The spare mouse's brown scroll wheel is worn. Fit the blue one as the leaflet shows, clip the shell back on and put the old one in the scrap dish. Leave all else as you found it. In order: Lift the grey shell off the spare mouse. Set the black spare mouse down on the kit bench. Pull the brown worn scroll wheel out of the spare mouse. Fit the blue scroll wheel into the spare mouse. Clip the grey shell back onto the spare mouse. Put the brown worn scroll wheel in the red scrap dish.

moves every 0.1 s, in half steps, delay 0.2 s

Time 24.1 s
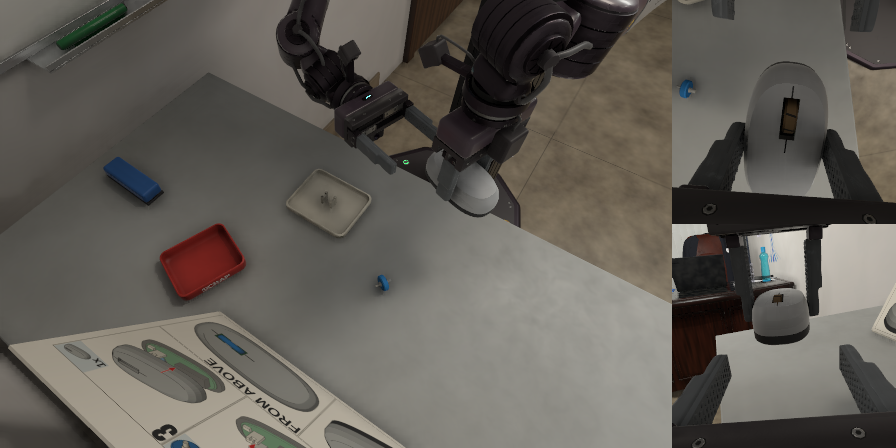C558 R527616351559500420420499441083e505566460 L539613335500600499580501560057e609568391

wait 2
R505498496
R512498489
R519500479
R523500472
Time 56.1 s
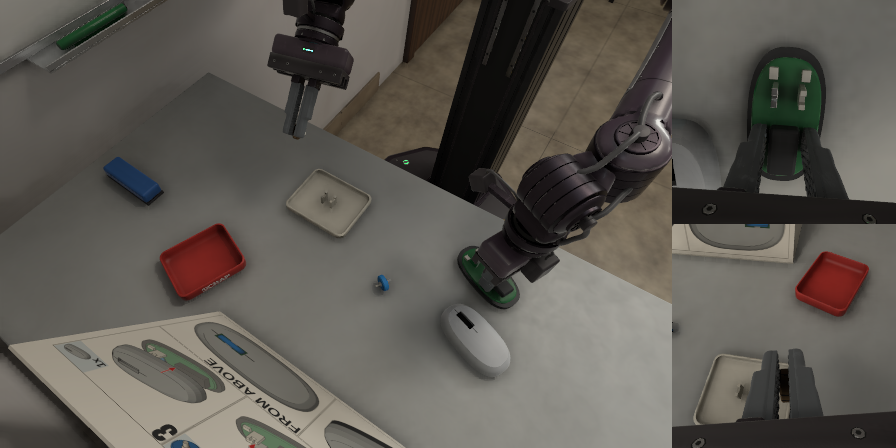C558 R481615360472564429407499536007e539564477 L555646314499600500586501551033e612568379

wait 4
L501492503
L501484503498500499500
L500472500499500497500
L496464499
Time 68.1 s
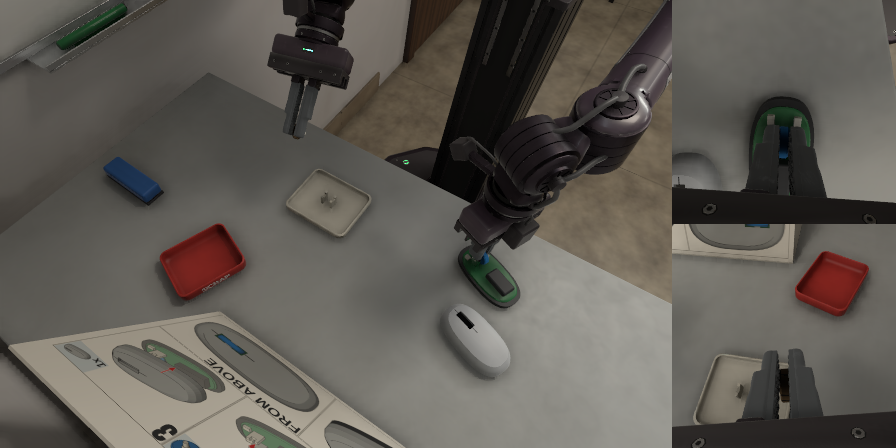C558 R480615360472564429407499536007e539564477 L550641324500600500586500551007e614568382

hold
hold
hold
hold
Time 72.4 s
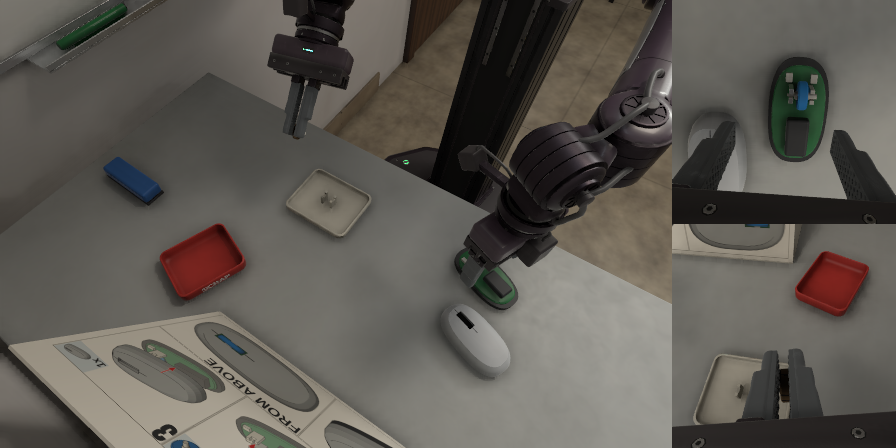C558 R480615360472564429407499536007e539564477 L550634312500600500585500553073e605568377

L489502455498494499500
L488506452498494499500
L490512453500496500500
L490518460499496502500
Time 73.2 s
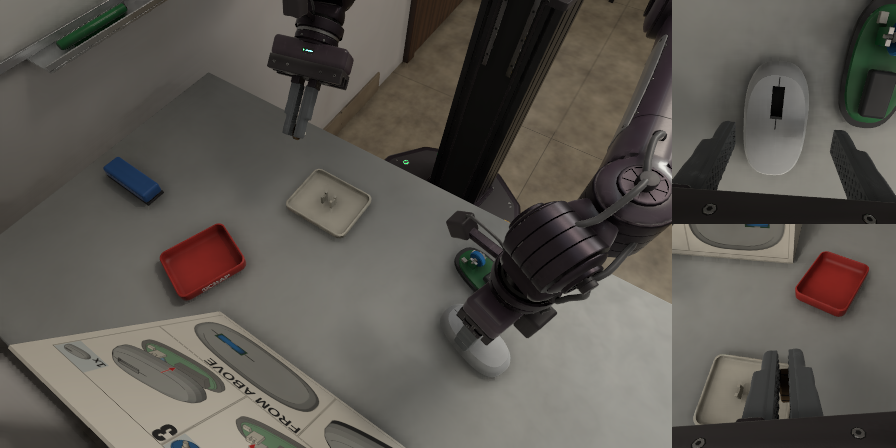C558 R481615360472564429407499536007e539564477 L545640293500600501581500559073e599565360

L501526503
L500514500
L499506502
hold
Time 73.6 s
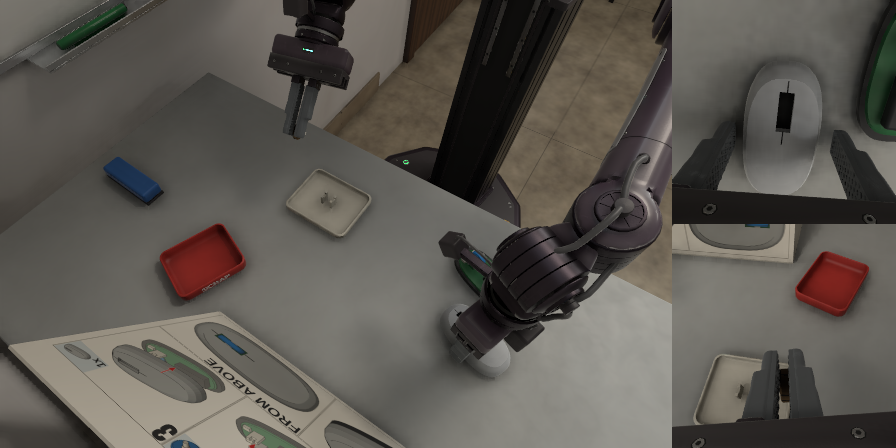C558 R481615360472564429407499536007e539564477 L545647292501600500580499559073e599564357

L501498503
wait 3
L499498502500500500460
L499500502500500500460
L499500502500500500460
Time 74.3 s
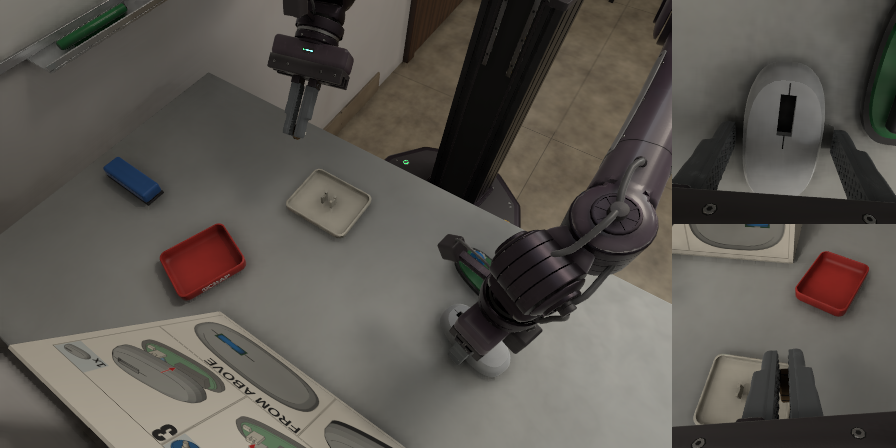C558 R481615360472564429407499536007e539564477 L545648292501600500580500559073e599564357

hold
L502498501500500500460
L501498503499500502490
L501498503499500502490
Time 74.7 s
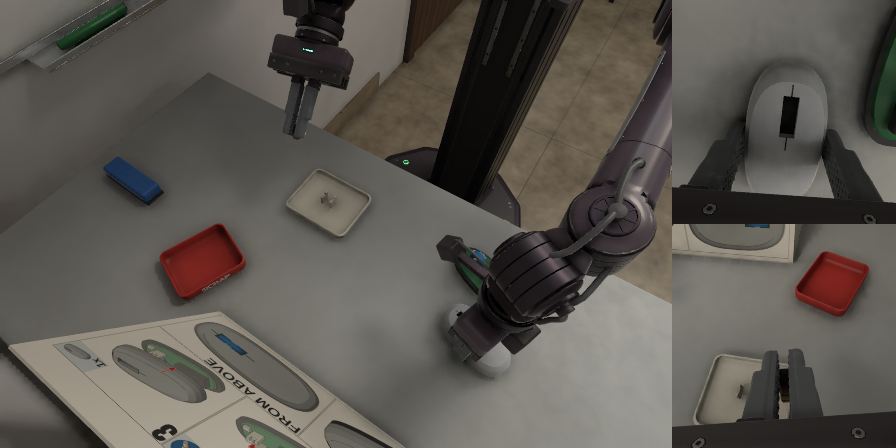C558 R481615360472564429407499536007e539564477 L545648292501600500580499559057e599564357

L501498503500500500490
hold
hold
hold
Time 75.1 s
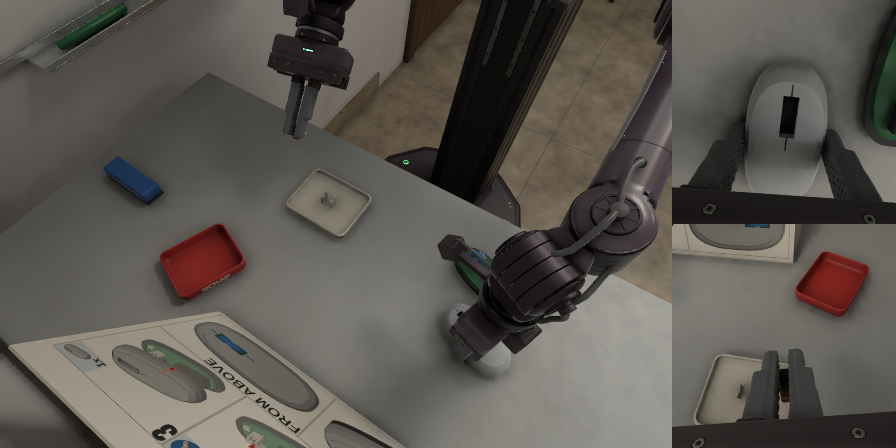C558 R481615360472564429407499536007e539564477 L545648292500600500580500559057e599564357

hold
L501492503
L501486503
L502476504
L503470507
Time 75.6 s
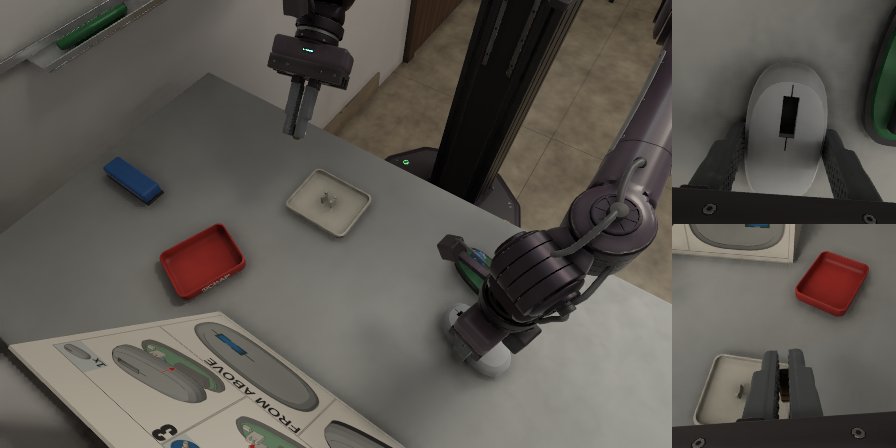C558 R481615360472564429407499536007e539564477 L545647292500600500580500559057e599565357

L504466512
L505468518
L510470525500502500500
L513474535
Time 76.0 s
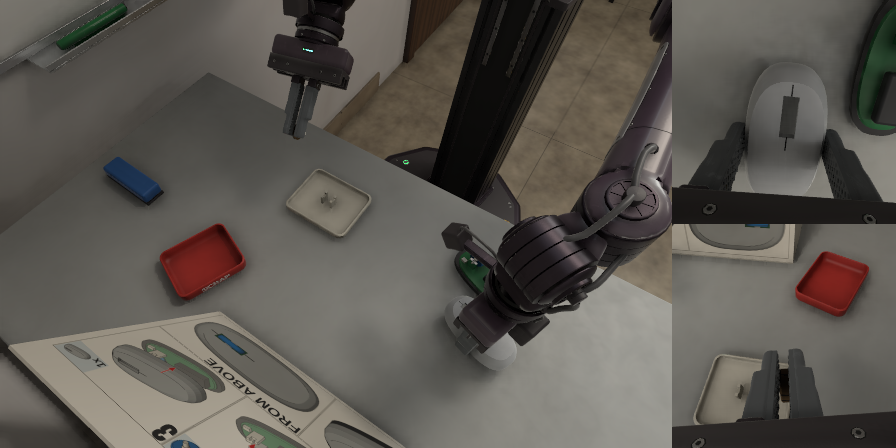C558 R481615360472564429407499536007e539564477 L545640294500600500580500559057e600566362

L514482540500502500500
L513488542
L515494543
L517498547500502500500
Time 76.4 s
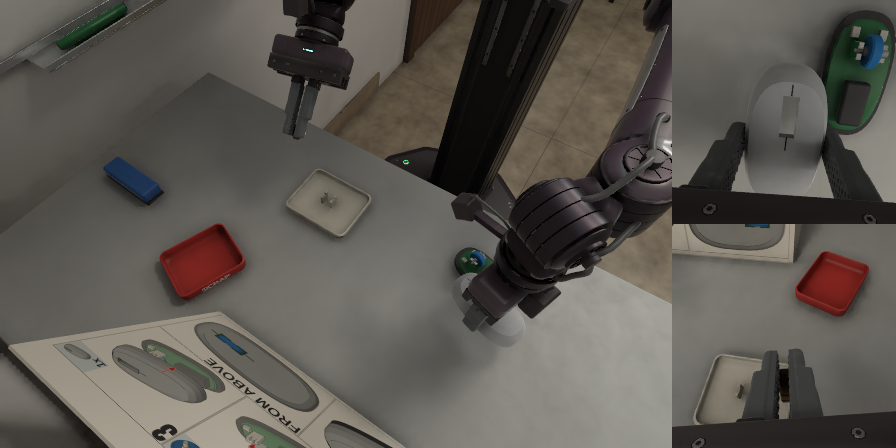C558 R481615360472564429407499536007e539564477 L548636301500600500581500558057e603568370

L517502547
L517502544
L513506535
L510512525500502500500
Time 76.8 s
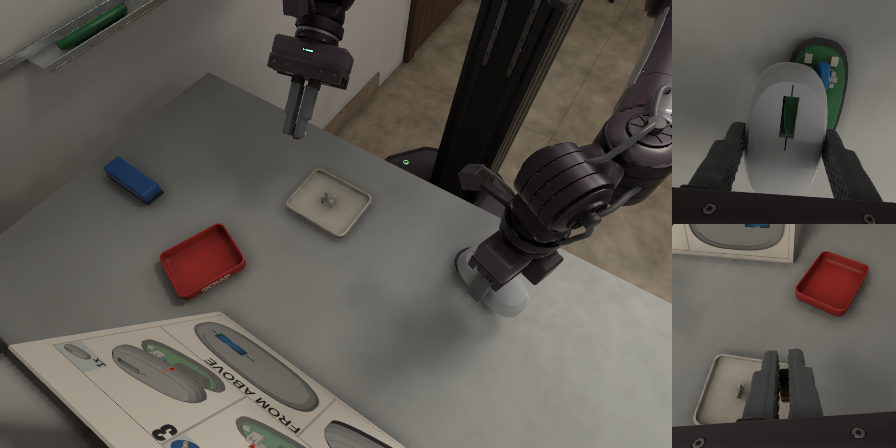C558 R481615360472564429407499536007e539564477 L552636312500600500582500557057e608568379

L507522514
L503528507
L502522504
L501512503
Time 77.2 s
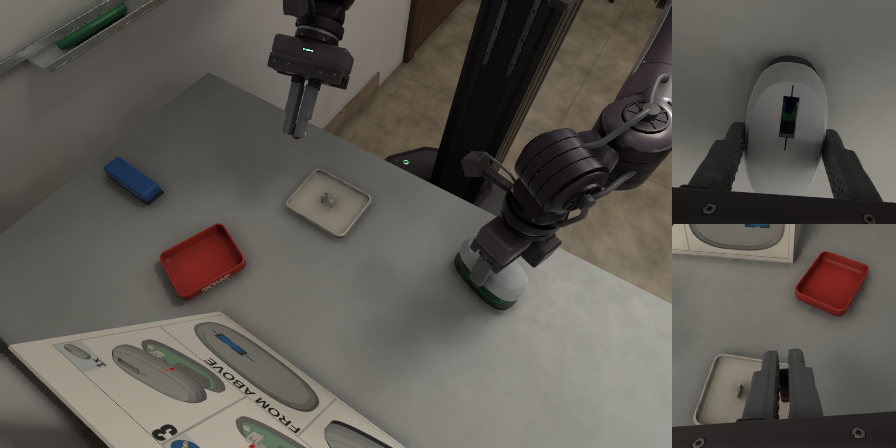C558 R480615360472564429407499536007e539564477 L553640316500600500582500557057e612568379

hold
L501500503
hold
hold
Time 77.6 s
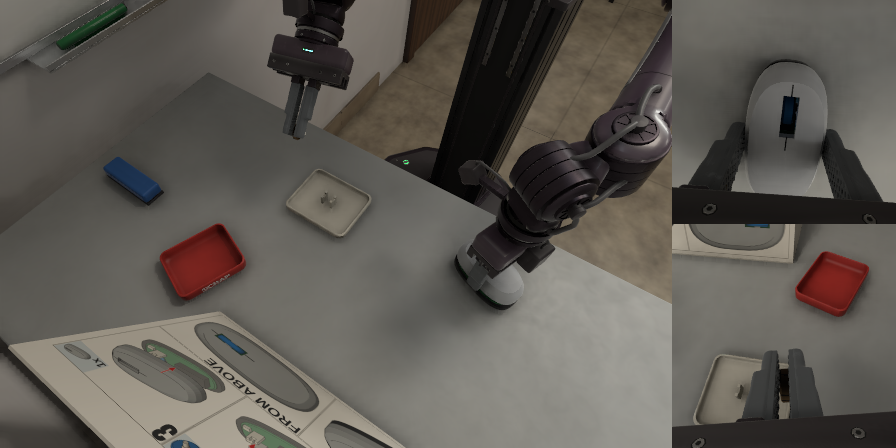C558 R481615360472564429407499536007e539564477 L553643316500600500582500557057e613568378

L500500500
L500502500
L499504502500498500500
L501504503
L502504501
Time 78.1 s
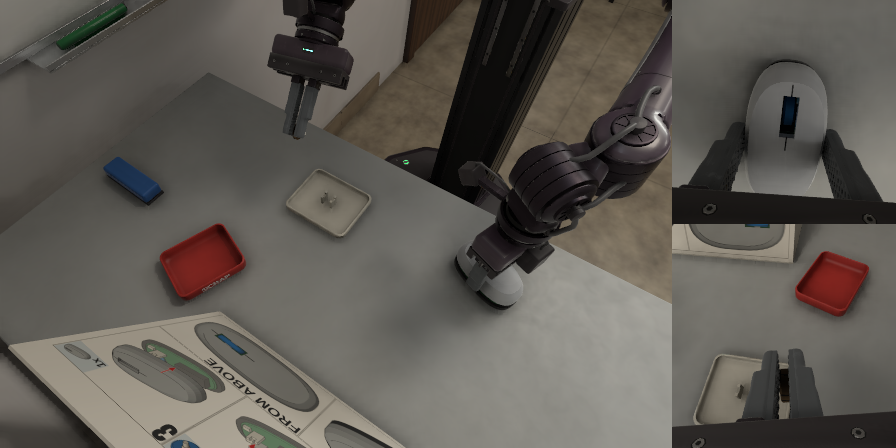C558 R481615360472564429407499536007e539564477 L553644316500600500582500558057e612568378

L502504501
hold
L501502503
hold
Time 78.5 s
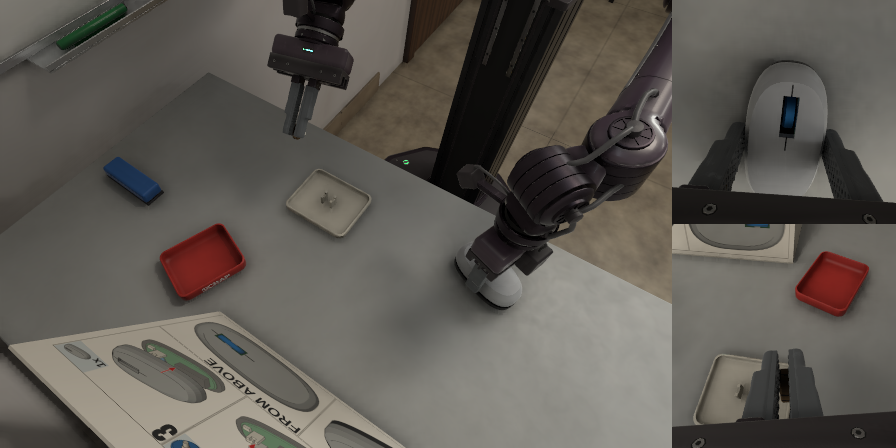C558 R481615360472564429407499536007e539564477 L553644316500600500582500557057e613568377

hold
L500500500
L500502500
hold
L502500501e496500507
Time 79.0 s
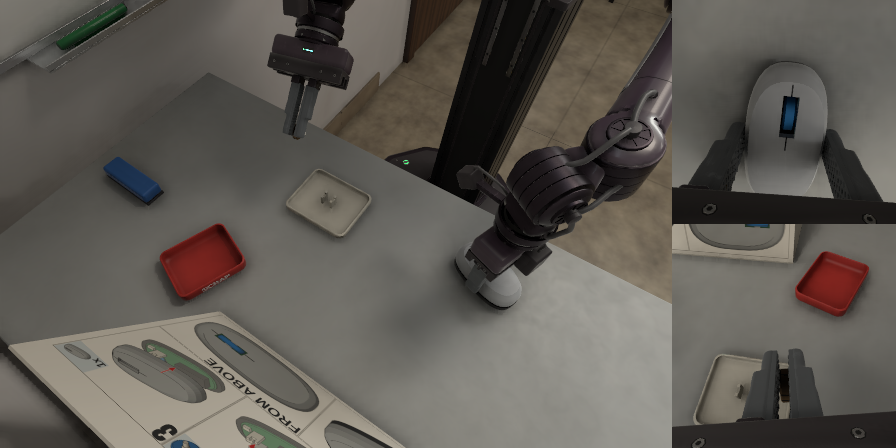C558 R481615360472564429407499536007e539564477 L553645316500600500582500557057e613568377

hold
L501500503
hold
L501502503
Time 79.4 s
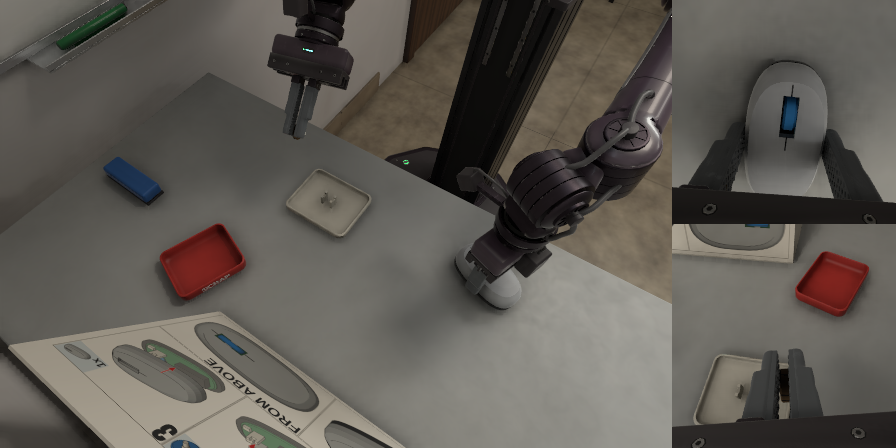C558 R481615360472564429407499536007e539564477 L553645316500600500582500558057e612568378

hold
L501498503
hold
hold
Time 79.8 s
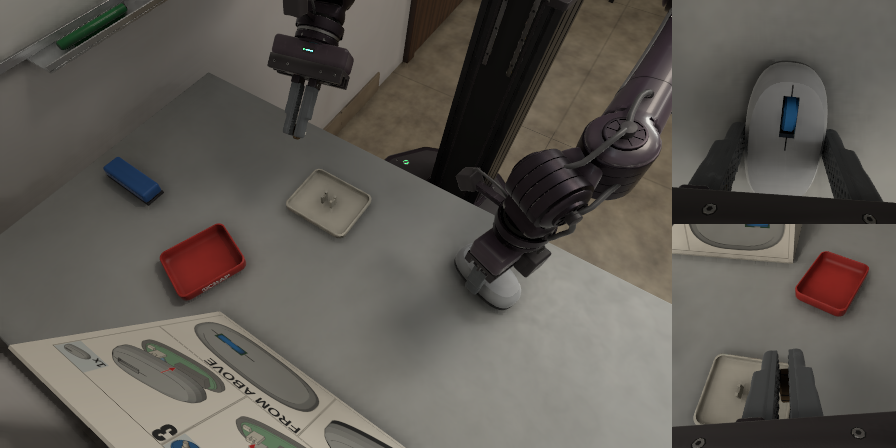C558 R481615360472564429407499536007e539564477 L553646316500600500582500557057e613568378

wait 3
L499496502
L499492502
L502488501
L502486501
L501486503
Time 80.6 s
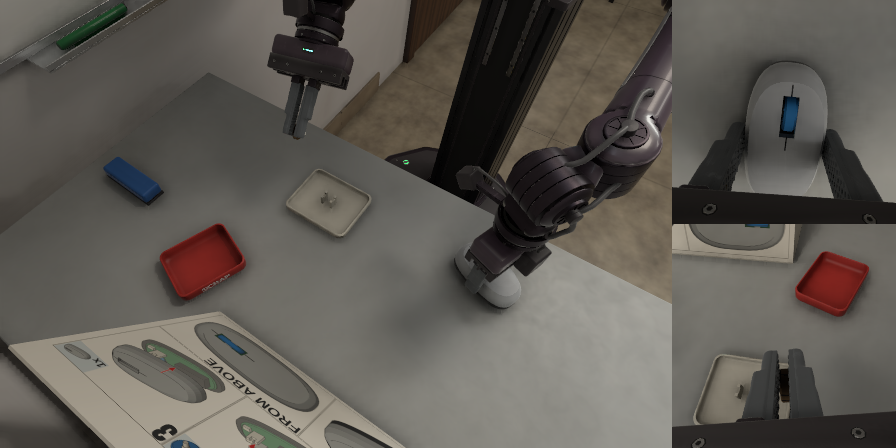C558 R480615360472564429407499536007e539564477 L553644316500600500582500557057e612568378

L501488503
L502492501
hold
hold
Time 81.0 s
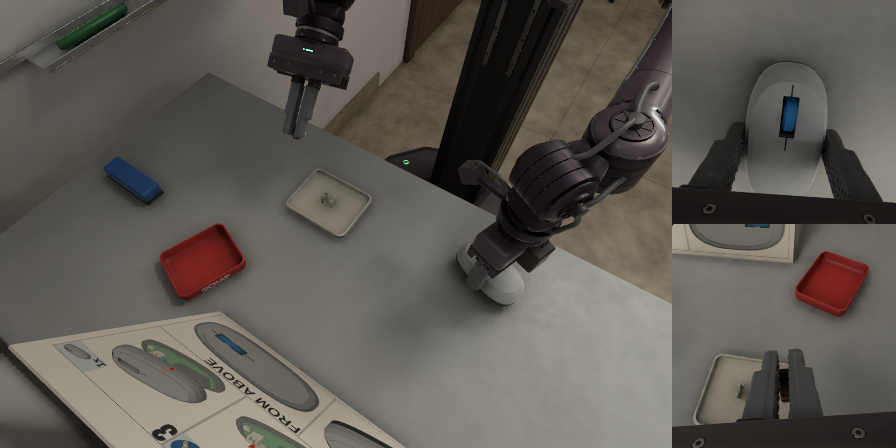C558 R481615360472564429407499536007e539564477 L553642316500600500582500557057e612568379

hold
L501498503500498500500
L501498503500496500500
L501496503500494500500
L502496501500492500500
L503498502500488500500
